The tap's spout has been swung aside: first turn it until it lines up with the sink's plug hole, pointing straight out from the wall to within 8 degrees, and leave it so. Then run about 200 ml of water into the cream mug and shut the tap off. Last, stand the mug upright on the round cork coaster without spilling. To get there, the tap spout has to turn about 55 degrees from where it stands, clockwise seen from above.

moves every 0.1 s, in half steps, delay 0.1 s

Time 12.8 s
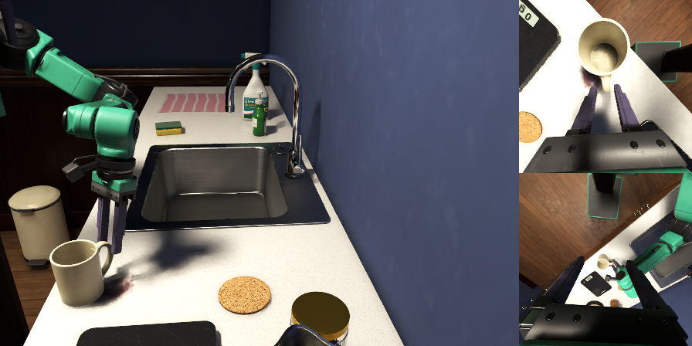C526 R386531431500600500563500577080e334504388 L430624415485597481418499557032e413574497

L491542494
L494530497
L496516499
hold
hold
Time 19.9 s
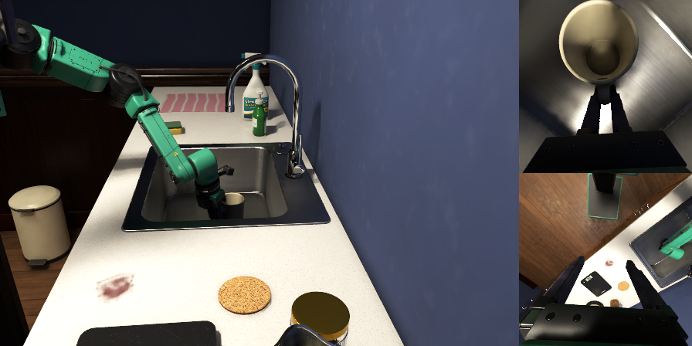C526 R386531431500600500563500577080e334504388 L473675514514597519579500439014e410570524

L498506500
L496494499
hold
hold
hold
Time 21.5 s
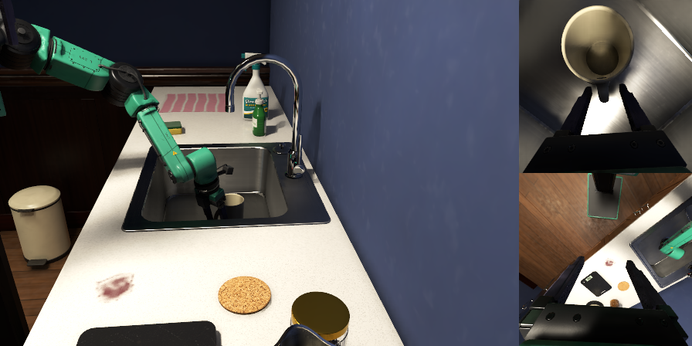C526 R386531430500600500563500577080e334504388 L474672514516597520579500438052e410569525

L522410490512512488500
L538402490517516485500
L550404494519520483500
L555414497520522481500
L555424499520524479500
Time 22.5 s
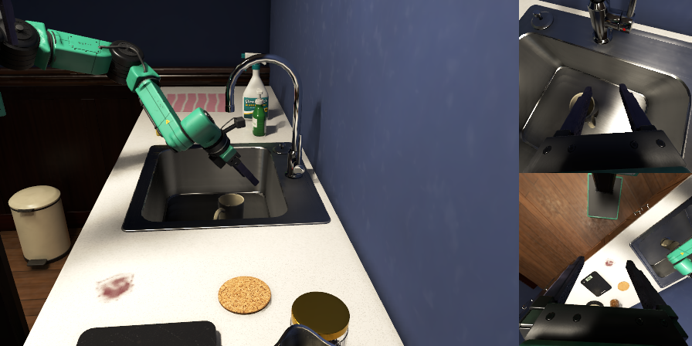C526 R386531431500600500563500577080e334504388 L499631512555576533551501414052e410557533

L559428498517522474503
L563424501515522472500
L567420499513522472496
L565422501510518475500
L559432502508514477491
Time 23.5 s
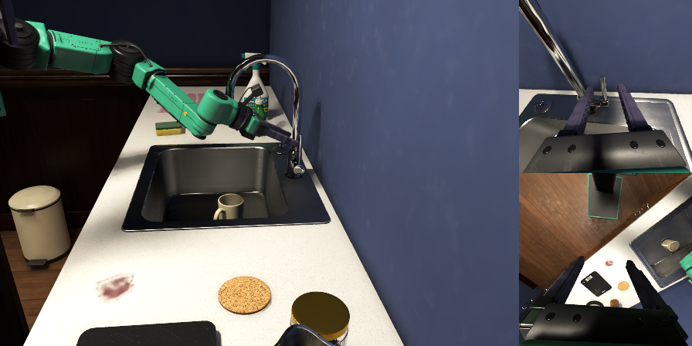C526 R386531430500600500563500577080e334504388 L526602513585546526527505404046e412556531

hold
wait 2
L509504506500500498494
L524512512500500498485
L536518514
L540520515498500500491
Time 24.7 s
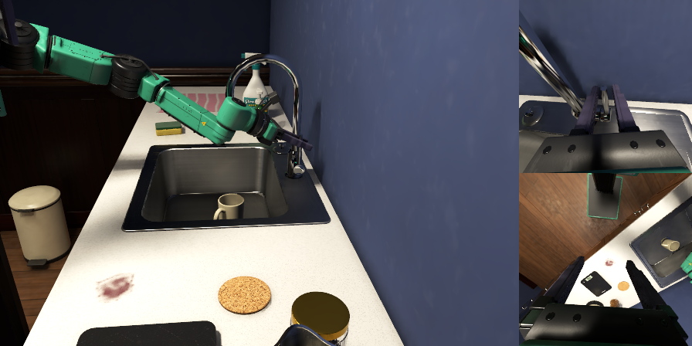C526 R386531430500600500563500577080e334504388 L537608517585546526527504404026e416562518

L494496501500500500474
hold
L496498499
hold
hold
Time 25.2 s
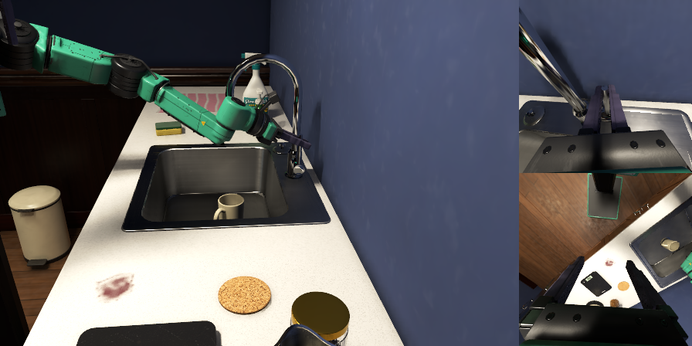C526 R386531430500600500563500577080e334504388 L537608517585546526527504404011e416562518

hold
L488494500501500484500
L480492499501500470500
L474492500500500465500
L472492499500502465500
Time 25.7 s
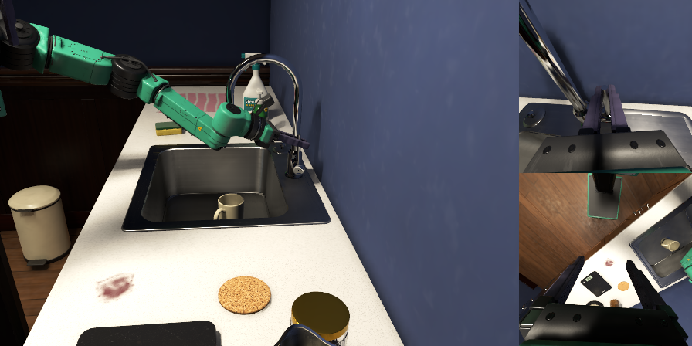C526 R387532430499600500563500577080e334504388 L535607517589536527528504404011e414563522

L470494499502500466500
L470496499502500468500
L470498499500500467500
L472498499500500467500
L478498498499500480500
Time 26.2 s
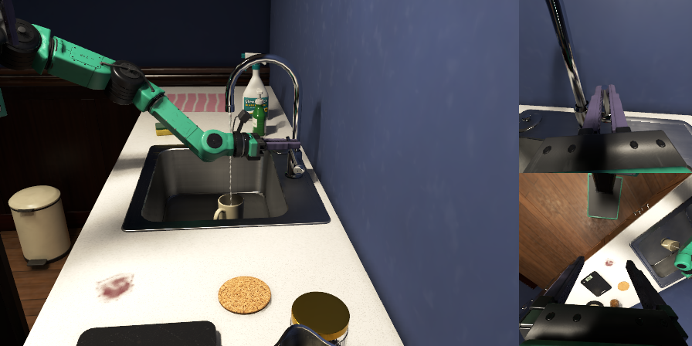C526 R386531430500600500563500577080e334504388 L529607516596505527527498404011e411568523

hold
hold
hold
L492496501
hold
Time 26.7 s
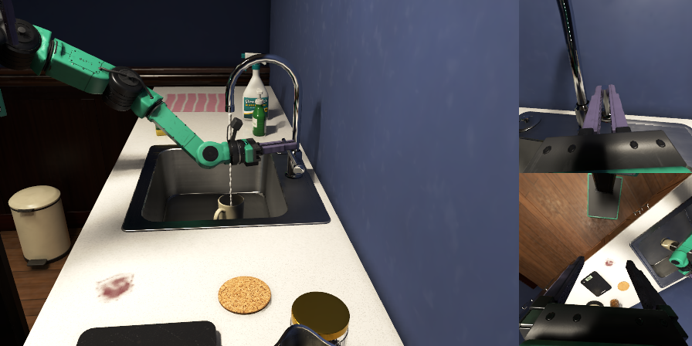C526 R386531430500600500563500577080e334504388 L528607516596496527527496404011e411571520

hold
hold
hold
hold
hold
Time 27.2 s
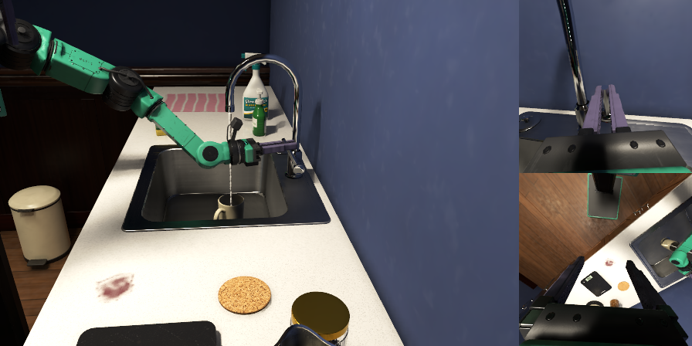C526 R386531430500600500563500577080e334504388 L528607516596496527527496404011e411571521

hold
hold
hold
hold
hold
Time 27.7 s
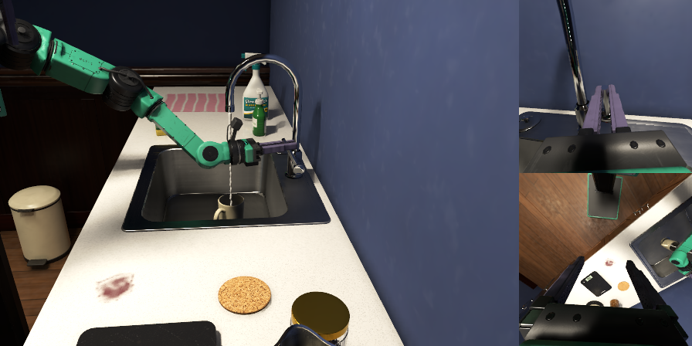C526 R386531430500600500563500577080e334504388 L528607516596496527527496404011e411571521

hold
hold
hold
hold
hold
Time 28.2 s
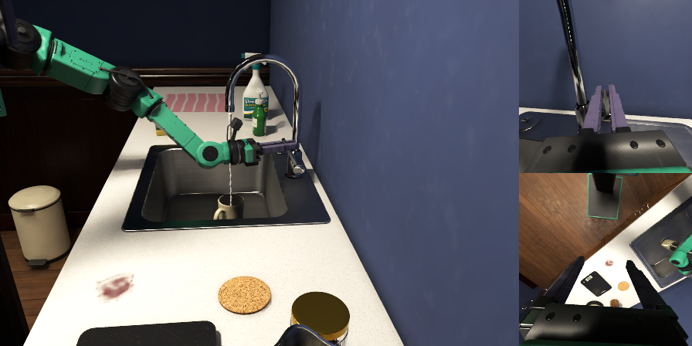C526 R386531430500600500563500577080e334504388 L528607516596496527527496404011e411571521

hold
hold
hold
hold
hold
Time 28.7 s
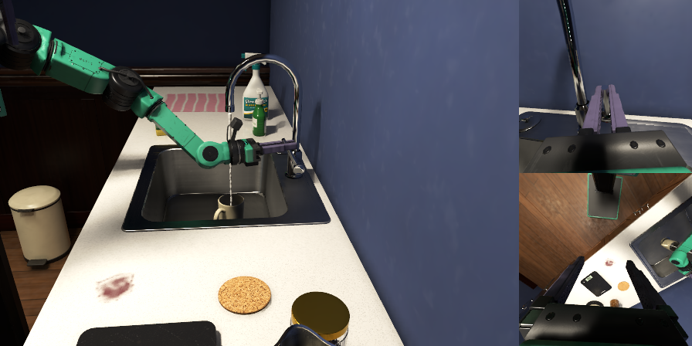C526 R386531430500600500563500577080e334504388 L528607516596496527527497404011e411571521

hold
hold
hold
hold
hold
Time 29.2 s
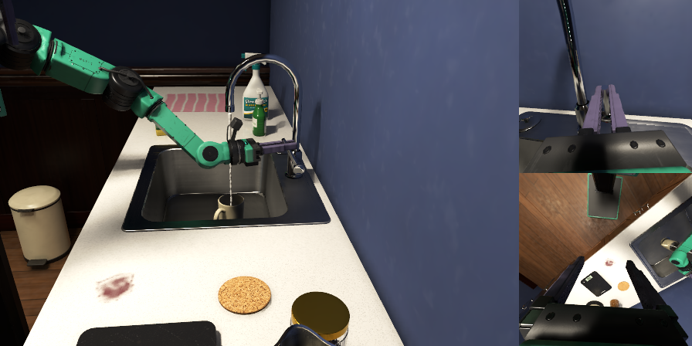C526 R386531430500600500563500577080e334504388 L528607516596496527527497404011e411571521

hold
hold
L494496501496500501500
L504496503495500515500
L513494504495500530500e509468520
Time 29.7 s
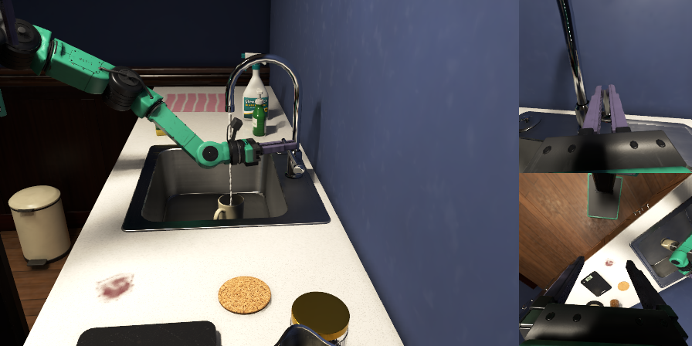C526 R386531430500600500563500577080e334504388 L528607516596497527527496404011e411571521

L521492506494500535500
L526494504494502535500
L526496504494502535500
L526498504494502534500
L523500506494500534500
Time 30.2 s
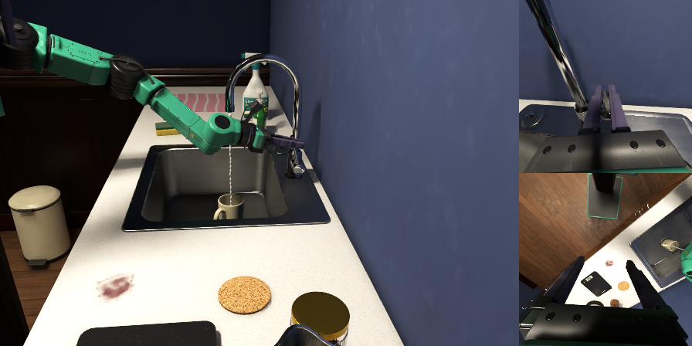C526 R386531430500600500563500577080e334504388 L533607517592530527528503404011e413564523

L522502504495500532500
L514502502495500517500
L506498501497500504500
L504496503498500498500
L502496502499500496500
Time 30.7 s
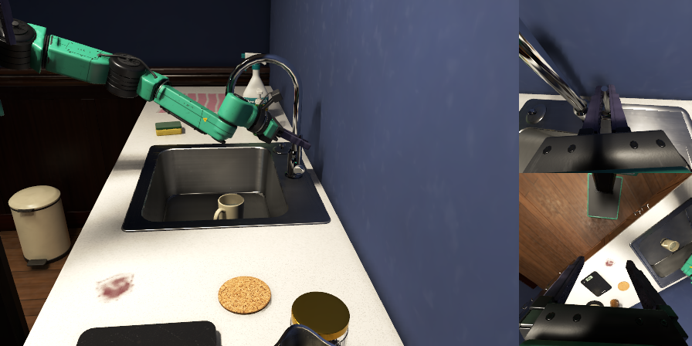C526 R385531430500600500563500577080e334504388 L536608517583550526526506404011e417562516

hold
L502496502499500496500
hold
hold
L498500502500500500500
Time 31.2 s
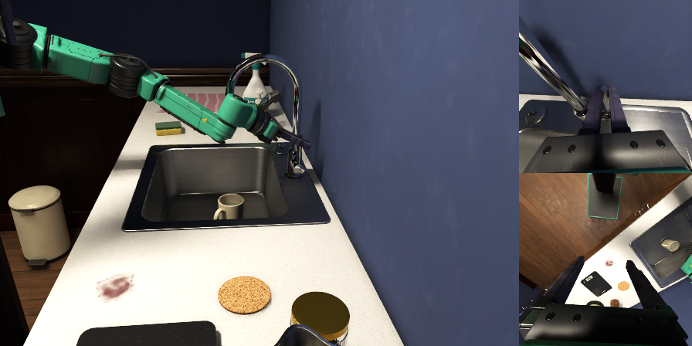C526 R386531430500600500563500577080e334504388 L537608517583549526526506404011e416561517

hold
hold
hold
L498498500
hold
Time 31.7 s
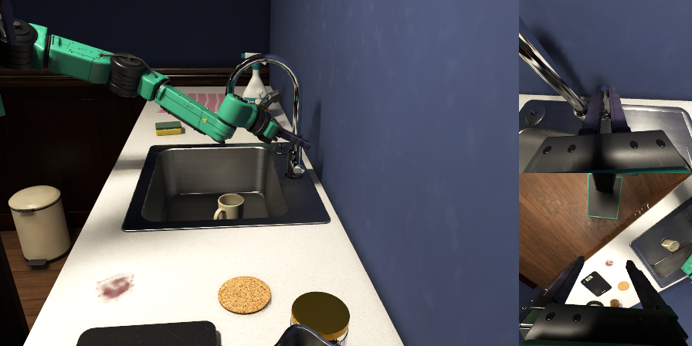C526 R386531430500600500563500577080e334504388 L537608517583549526526506404011e416561517

hold
hold
L498498500500500500535
hold
hold
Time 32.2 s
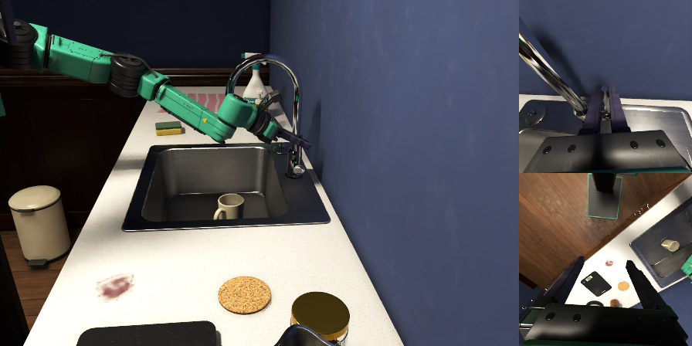C526 R386531430500600500563500577080e334504388 L537608517583549526526506404019e416561518

hold
L492496501500500500504
L482494499498498500500
L466492494496496501500
L445504490495492507500
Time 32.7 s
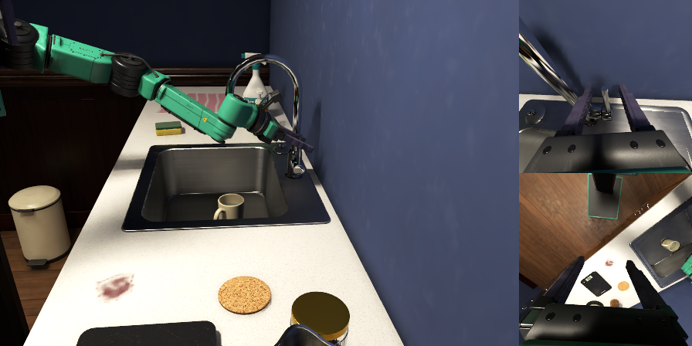C526 R386531430500600500563500577080e334504388 L536608517583549526527505404050e416561519

L425524489493486515500
L415546485491482519500
L415560485490480523500
L419566488488476524500
L422566491488474524500
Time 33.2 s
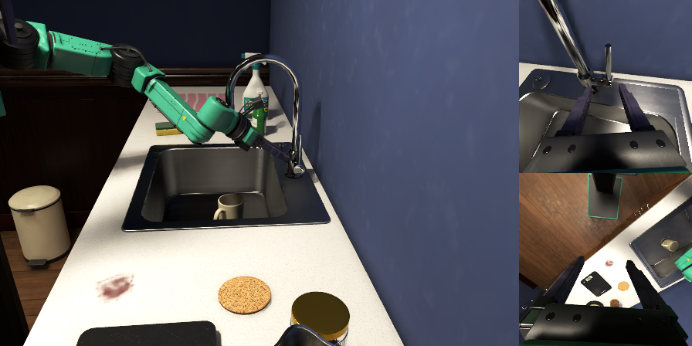C526 R386531431500600500563500577080e334504388 L518616514572561532538503408050e412558529

L424564493488472522500
L424564495486472520500
L421560497486472520500
L419558496487472518500
L416558494485470516500
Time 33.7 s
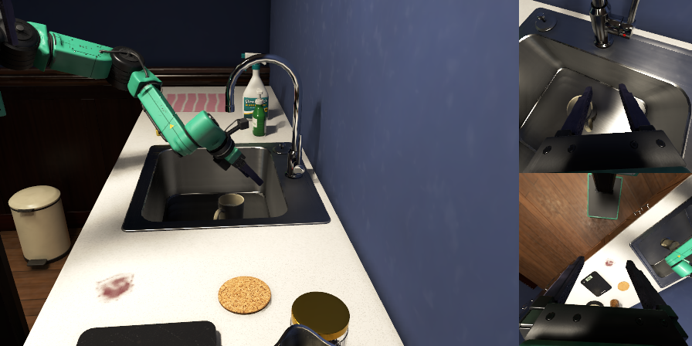C526 R386531430500600500563500577080e334504388 L498634512551577538559501419050e411560530

L412560493483470515500
L414556495485472514500
L419550496488476512500
L436540497490482508500
L456528498491488507500
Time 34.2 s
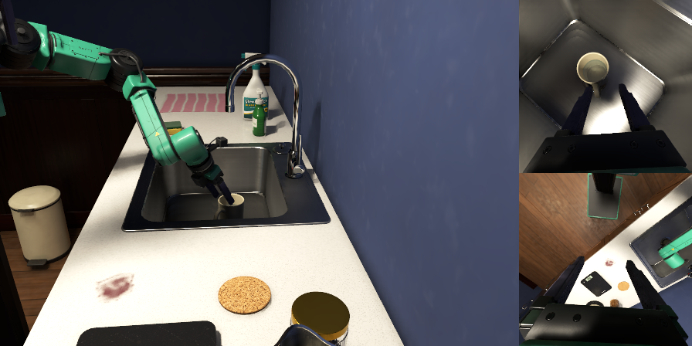C526 R386531430500600500563500577080e334504388 L476649511531588537577500437050e409561532

L476516500495492503500
L490504500
hold
hold
hold
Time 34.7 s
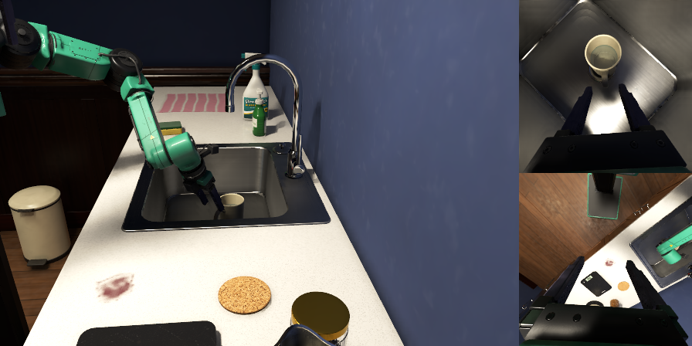C526 R386531430500600500563500577080e334504388 L470654510526590536581500442050e408562533

hold
hold
hold
L498496502
hold
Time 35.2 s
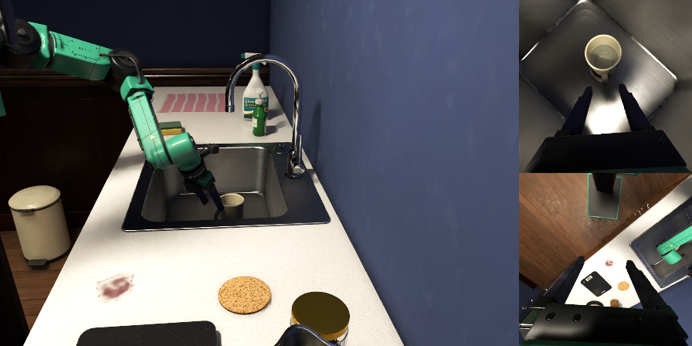C526 R386531431500600500563500577080e334504388 L470654510526590536581500442050e408562533

L498498500
hold
L498502502500500500496
L499516506500502500500
L502534511500502500492
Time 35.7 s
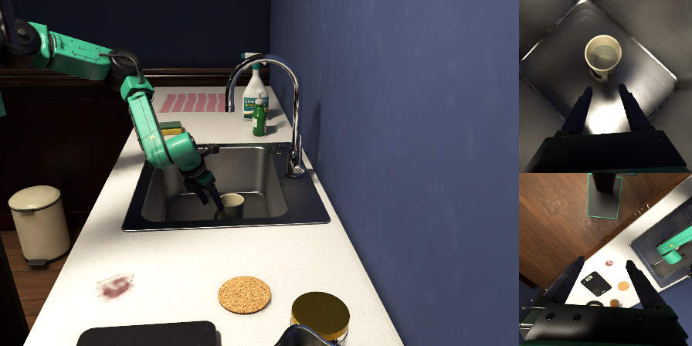C526 R386531430500600500563500577080e334504388 L471654511526590536581500442050e408562533

L506550513498504500500
L507560515498504500490
L508558512500502500500
L505550509e502530466
L501540506
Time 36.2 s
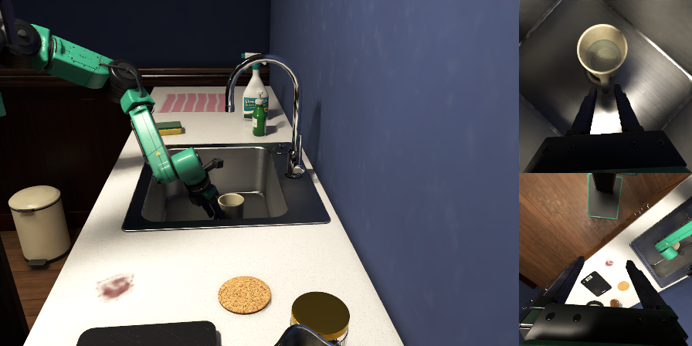C526 R386531431500600500563500577080e334504388 L473668514526590535580500440032e408569528

L501528504
L498514502
hold
hold
L498496502500500500468
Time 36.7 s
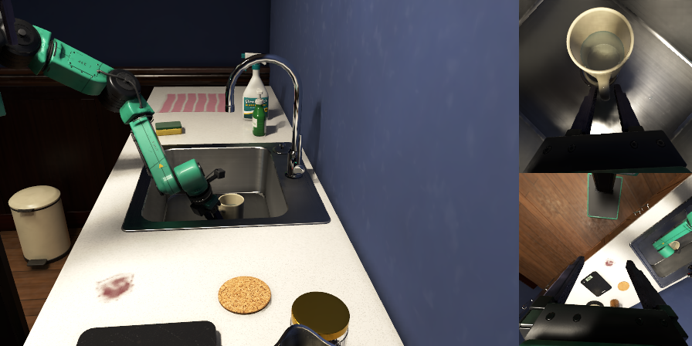C526 R386531430500600500563500577080e334504388 L473675515526590535580500440032e408573523

hold
hold
L498498500
hold
hold
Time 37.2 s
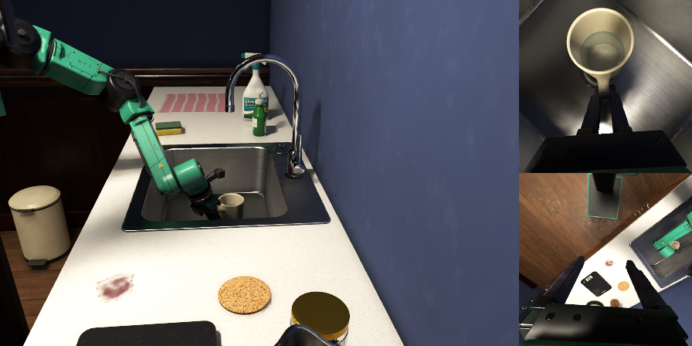C526 R386531430500600500563500577080e334504388 L473675515526590535580500440014e408573523

hold
L496480501500502500500
L496458501
L498430498502504498500
L500412488502508498500
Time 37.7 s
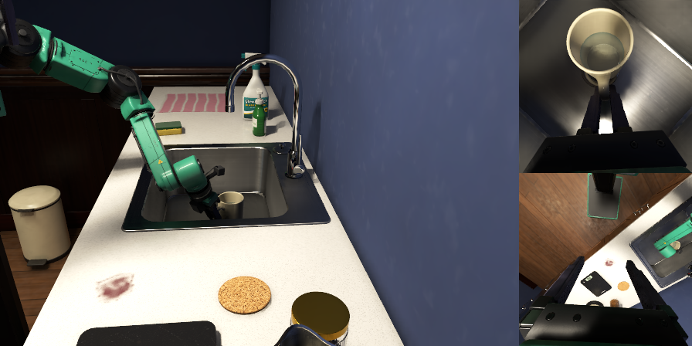C526 R387532431499600500563500577080e334504388 L473670515526590534579500439014e408568529

L504396474500512498500
L506390463500514498500
L511396449502516498500
L514404440502520498500
L517412428502524498500
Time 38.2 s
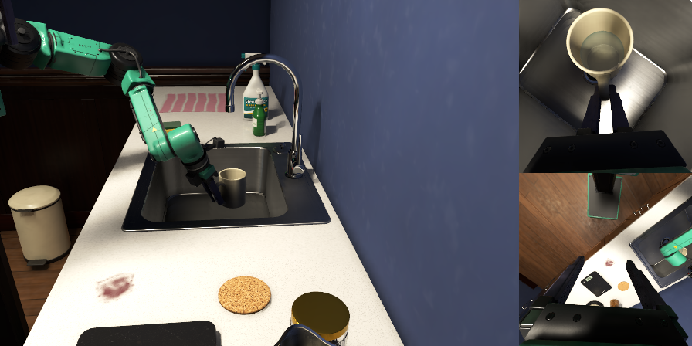C526 R386531431500600500563500577080e334504388 L475647507530590531572500431014e409558535

L514418419500528498500
L511430411500530498500
L508440406500532498500
L507448402500536498500
L507452400500538498500
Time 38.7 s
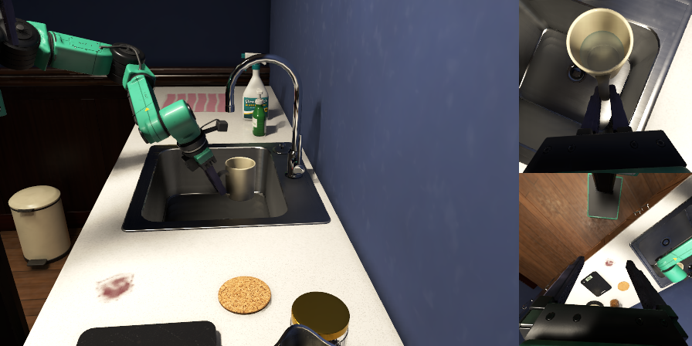C526 R386531431500600500563500577080e334504388 L479628486537590522552500414014e412557530

L507460402500536498500
L505464399501536496500e519506448
L503470399501538496500
L502472397501538496500
L500478394499536496500
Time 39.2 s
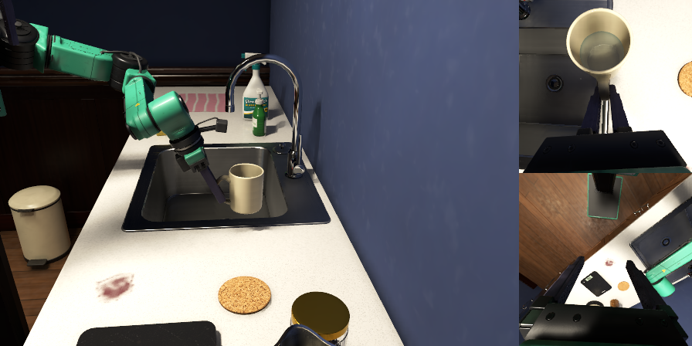C526 R386531430500600500563500577080e334504388 L481619456542591507515500401014e418560514

L503480389499536496500
L503488387498536498500
L501494387498534498500
L499504390499530496500
L498514396499528494500
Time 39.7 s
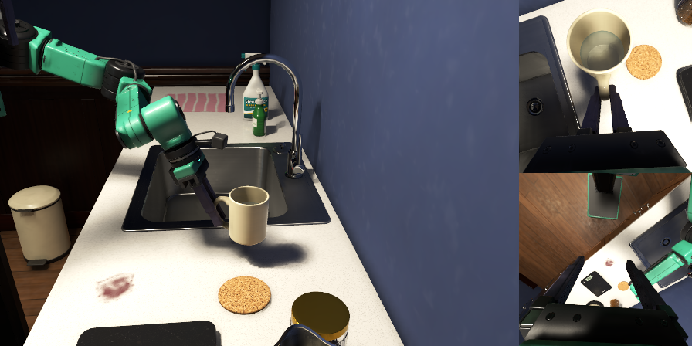C526 R386531430500600500563500577080e334504388 L483617429541591494485500401014e419561497

L495524412497522495500
L493528434497518495500
L494530462499512496500
L494526485499508496500
L496514497
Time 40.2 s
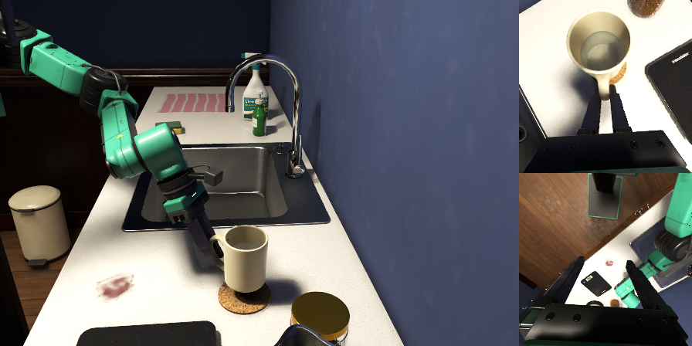C526 R386531430500600500563500577080e334504388 L483625408540590486466500406014e414562477

hold
hold
L496496501498500498500
hold
hold
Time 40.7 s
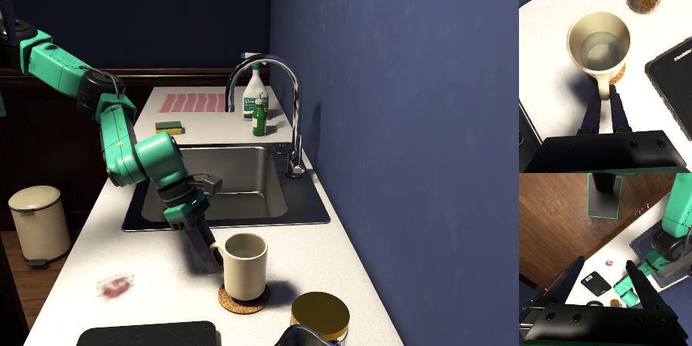C526 R386531430500600500563500577080e334504388 L483627408540590484464500407014e413563476

L496496501
L494500499
L494504499
L496504497
L496504499
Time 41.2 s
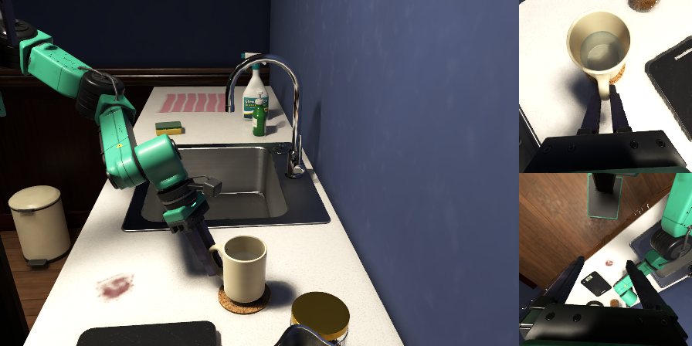C526 R386531430500600500563500577080e334504388 L483629407540590484464500407014e413564476

L494504499499500496500
L496504501
L496502501
L495494503
hold
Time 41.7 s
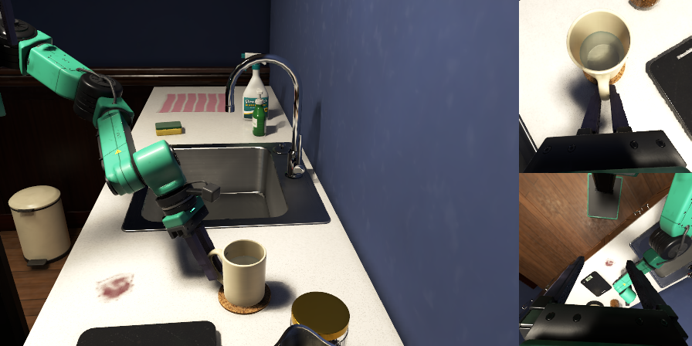C526 R386531431500600500563500577080e334504388 L483631407542589484464500407014e412565475

hold
hold
L496494499
hold
L498496500500500500538
